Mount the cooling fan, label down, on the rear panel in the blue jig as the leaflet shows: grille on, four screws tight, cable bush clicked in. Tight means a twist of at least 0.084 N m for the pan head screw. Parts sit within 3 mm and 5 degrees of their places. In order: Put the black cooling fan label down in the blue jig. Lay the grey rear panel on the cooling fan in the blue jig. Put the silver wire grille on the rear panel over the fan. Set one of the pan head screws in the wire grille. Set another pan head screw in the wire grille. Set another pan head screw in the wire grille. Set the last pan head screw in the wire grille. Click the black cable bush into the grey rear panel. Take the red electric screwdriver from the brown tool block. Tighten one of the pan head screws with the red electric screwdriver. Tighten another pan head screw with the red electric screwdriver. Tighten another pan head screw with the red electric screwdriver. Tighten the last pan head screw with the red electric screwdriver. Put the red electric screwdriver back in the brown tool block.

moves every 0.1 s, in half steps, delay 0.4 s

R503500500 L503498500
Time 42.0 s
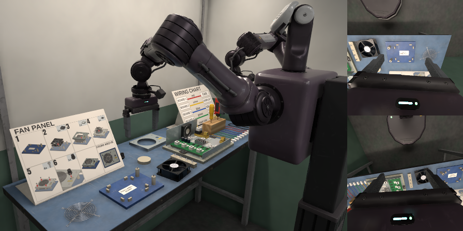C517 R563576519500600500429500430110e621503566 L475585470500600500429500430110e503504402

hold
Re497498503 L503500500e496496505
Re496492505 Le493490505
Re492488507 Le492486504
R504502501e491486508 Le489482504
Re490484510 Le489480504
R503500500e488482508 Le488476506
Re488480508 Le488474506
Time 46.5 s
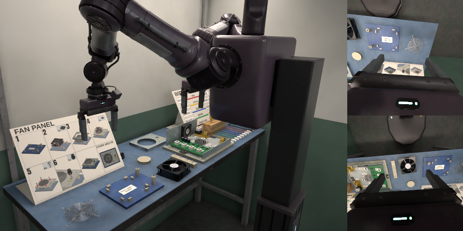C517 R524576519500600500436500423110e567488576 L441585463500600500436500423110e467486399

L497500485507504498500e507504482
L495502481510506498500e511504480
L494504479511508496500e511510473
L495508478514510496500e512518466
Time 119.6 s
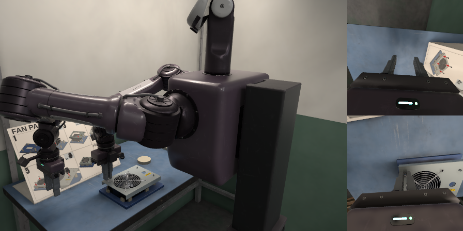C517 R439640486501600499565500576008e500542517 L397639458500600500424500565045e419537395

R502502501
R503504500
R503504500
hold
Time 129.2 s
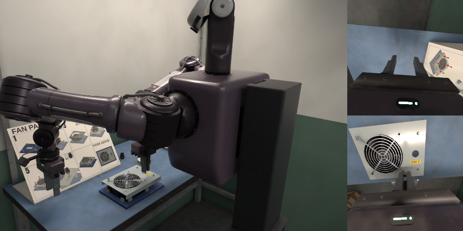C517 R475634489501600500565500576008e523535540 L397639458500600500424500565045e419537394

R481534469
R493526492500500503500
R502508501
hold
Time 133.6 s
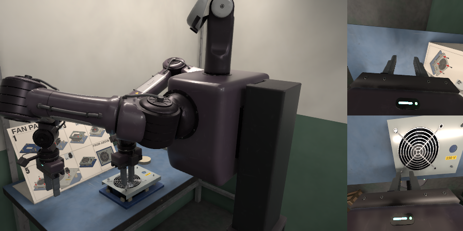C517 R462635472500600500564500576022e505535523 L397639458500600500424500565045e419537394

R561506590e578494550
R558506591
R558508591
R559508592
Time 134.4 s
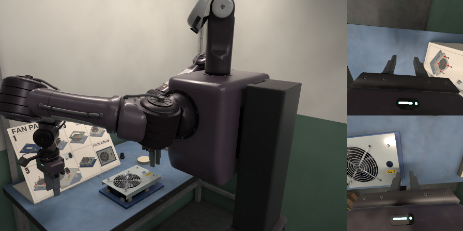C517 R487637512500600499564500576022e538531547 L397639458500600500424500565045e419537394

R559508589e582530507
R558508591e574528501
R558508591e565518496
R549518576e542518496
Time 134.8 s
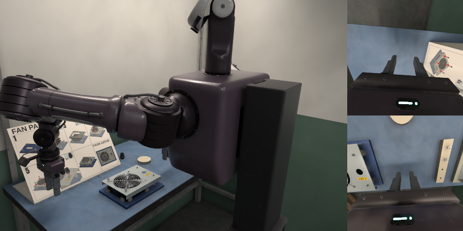C517 R499639532500600499564500576022e559534552 L397639458500600500424500565045e419537394

R534536551e521526499
R519544528e506528502
R507538511e495524503
R500524500e495518503
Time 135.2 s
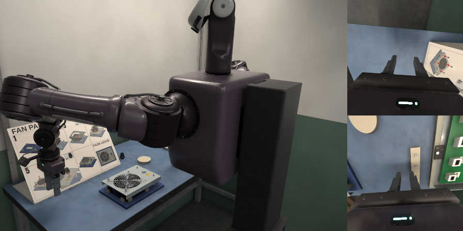C517 R512641552500600499565500576022e577539553 L397639458500600500424500565045e419537394

hold
hold
hold
hold
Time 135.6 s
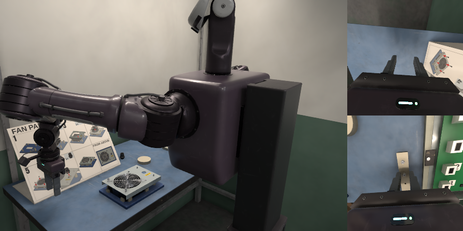C517 R515650558501600499564500576022e580545553 L397639459500600500424500565045e419537394

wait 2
R500498497
hold
R500498497
hold
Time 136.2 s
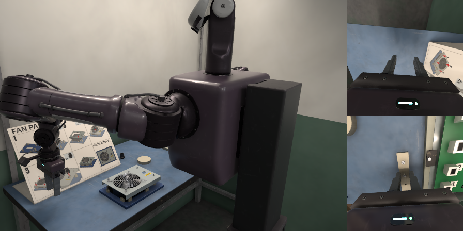C517 R515650558500600500564500576022e580546553 L397639458500600500424500565045e419537394

hold
R501500498502500501478
hold
hold
hold
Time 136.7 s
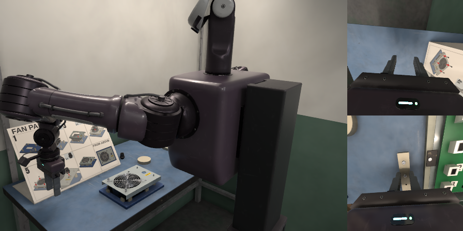C517 R515650557501600500564500576022e580546553 L397639458500600500424500565045e419537394

hold
hold
R501494498
R501490498
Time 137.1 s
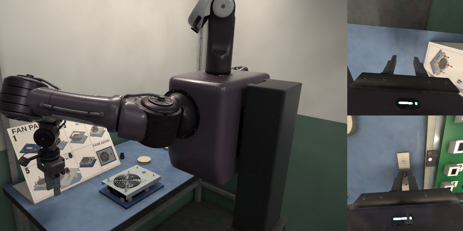C517 R515650557500600500564500576009e580546553 L397639458500600500424500565045e419537394

R501490498
R501490498
R501486498
R498482496
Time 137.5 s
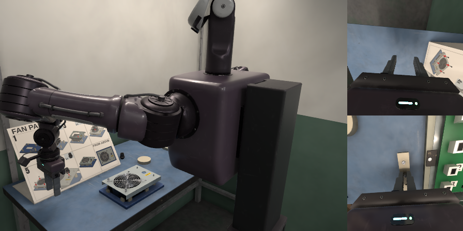C517 R515650557500600500564500576008e580546553 L397639458500600500424500565045e419537394

R487466484
R471454469
R448460450
R429476435
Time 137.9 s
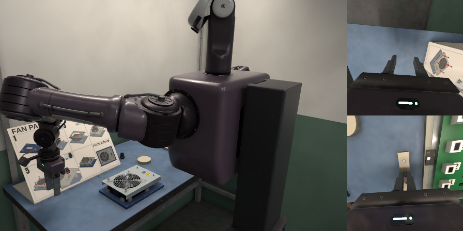C517 R515647557500600500564500576008e581545552 L397639458500600500424500565045e419537394

R421486429
R421486426e405488500
R423484427
R423484427
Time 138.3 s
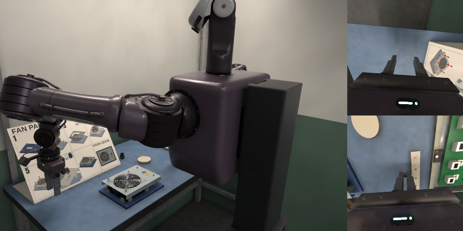C517 R506639550500600500565500576008e577543553 L397639458500600500424500565045e419537394

R423486427e398482476
R423486427e399476469
R421484429e404488463
R424486428e412492459
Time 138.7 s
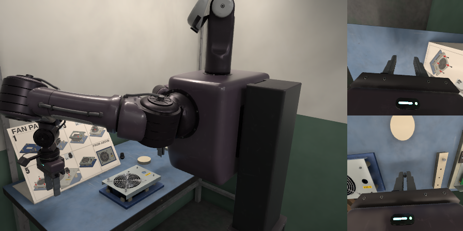C517 R488636534500600500565500576008e557541553 L397639458500600500424500565045e419537395

R424488428e411484448
R428494434e418488446
R451514452e442510461
R476532475e466522478
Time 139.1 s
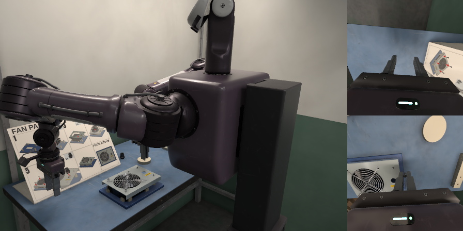C517 R471634518500600500564499576008e536537547 L397639458500600500424500565045e419537394

R493526492e483516489
hold
hold
hold
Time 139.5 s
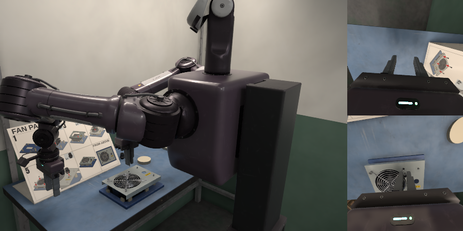C517 R457635506501600500564499576008e519536537 L397639458500600500424500565045e419537394

hold
hold
R503500503
R505500504
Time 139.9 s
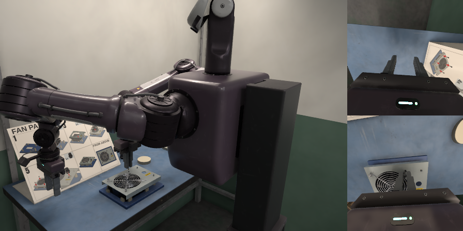C517 R457637505500600500564500576008e517538536 L397639458500600500424500565045e419537394

hold
hold
hold
R503504500
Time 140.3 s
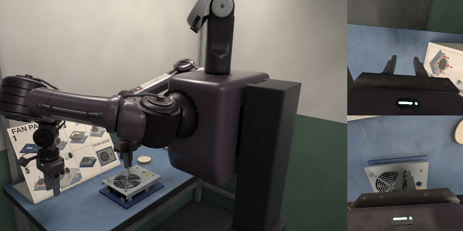C517 R456637505500600500564500576008e517538536 L397639458500600500424500565045e419537394

R503510503
R503512503
R503508500
R503506500
R503504500
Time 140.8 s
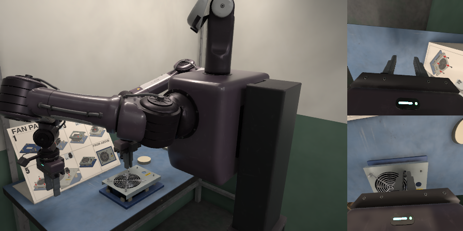C517 R457638506500600500564500576008e517538536 L397639458500600500424500565045e419537394

hold
hold
R503500500
R502504501
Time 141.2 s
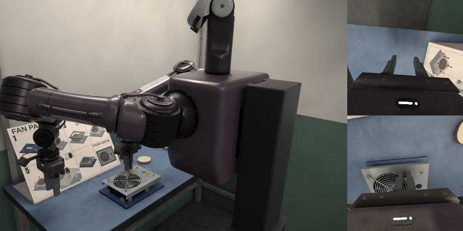C517 R457640506500600500564500576008e517539536 L397639458500600500424500565045e419537394

R502504501
R503504500
hold
hold
hold
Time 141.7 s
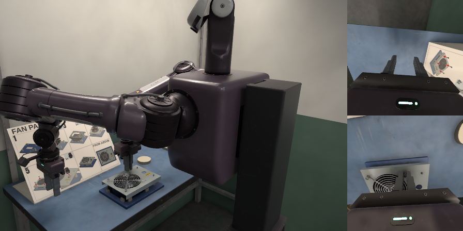C517 R457641506500600500564500576008e517540536 L397639458500600500424500565045e419537394

R502498501499498502514
hold
hold
hold
hold
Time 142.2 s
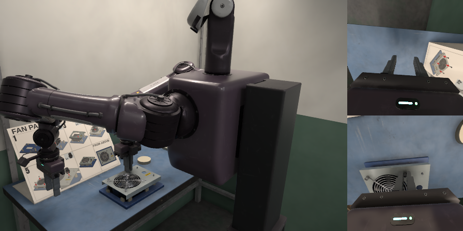C517 R457642506500600500564500576008e516540536 L397639458500600500424500565045e419537394

hold
R504496498
R504488498
R506478502
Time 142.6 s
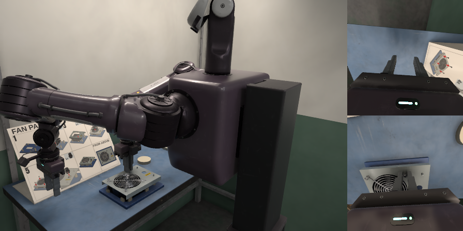C517 R456642506500600500564500577019e517540536 L397639458500600500424500565045e419537394

R514464514
R529458528
R549476550
R566498571
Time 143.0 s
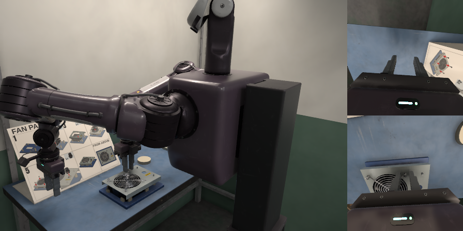C517 R457641506500600500564500577022e517540536 L397639458500600500424500565045e419537394

R572508579
R571510578e573494534
R572510576
R572508574
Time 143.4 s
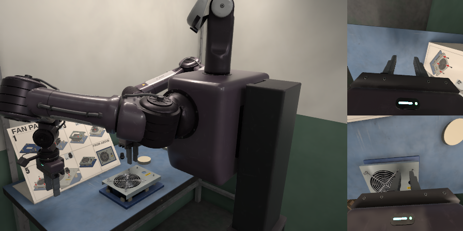C517 R462634512499600500564500577022e525536541 L397639458500600500424500565045e419537394

R570508575
R571510578
R573510578
R572510576
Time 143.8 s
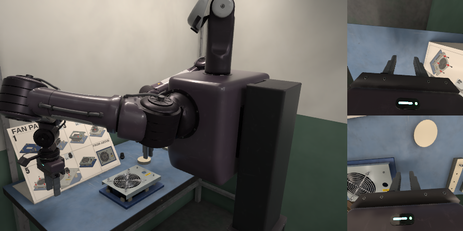C517 R478636530499600500564501577022e542535549 L397639458500600500424500565045e419537394

R569510577
R566514571
R550530553
R530544530e513532503
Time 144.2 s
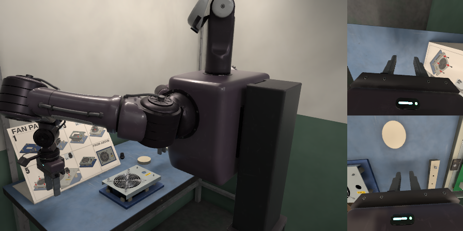C517 R493639547499600499564501577022e560536553 L397639458500600500424500565045e419537394

R513542513e497536503
R503530503e490526502
R500514497e489514501
Re492502501
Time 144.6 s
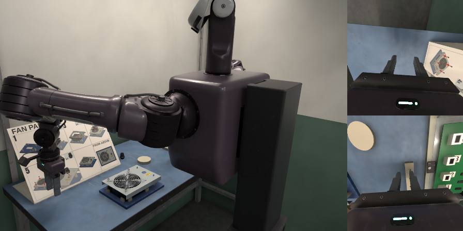C517 R507643562499600499564501577022e572539553 L397639458500600500424500565045e419537394

hold
hold
hold
hold
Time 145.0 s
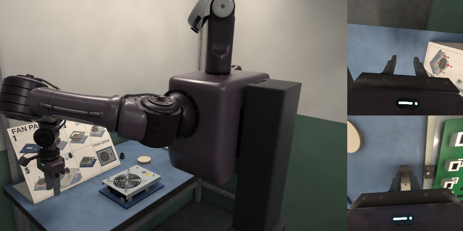C517 R508650564500600499564501577022e573545554 L397639458500600500424500565045e419537394

R500498497
hold
R500498497
hold
hold
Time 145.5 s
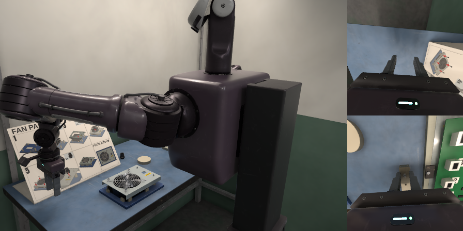C517 R508650563500600500564501577022e573545554 L397639458500600500424500565045e419537395

R501498498500502500478
hold
hold
hold
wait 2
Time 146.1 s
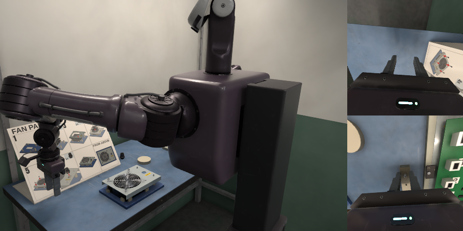C517 R508650563500600500564501577022e573545554 L397639458500600500424500565045e419537395

hold
R501496498
R501492498
R501490498
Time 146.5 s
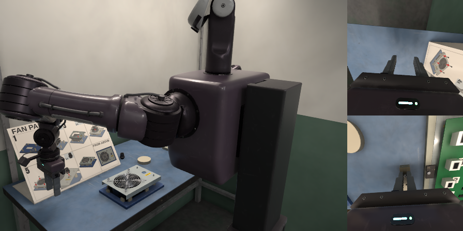C517 R508650563500600500564501576008e573545554 L397639458500600500424500565045e419537395

R503490497
R501490498
R500486497
R496470489
R493456477
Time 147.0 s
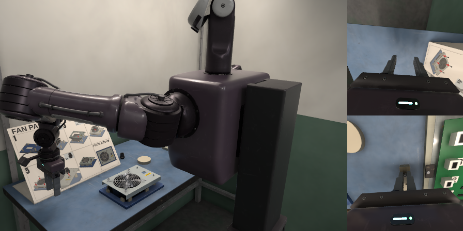C517 R508649563500600500564501576008e573544554 L397639458500600500424500565045e419537394

R482460449501500498500
R471474422
R462482410
R460486406e449490502
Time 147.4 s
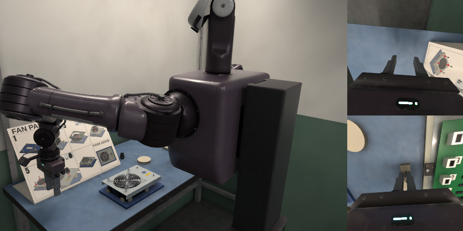C517 R507645562500600500564501576008e574543553 L397639458500600500424500565045e419537394

R463486406e437490498
R465486407e434490495
R463486406
R463486406
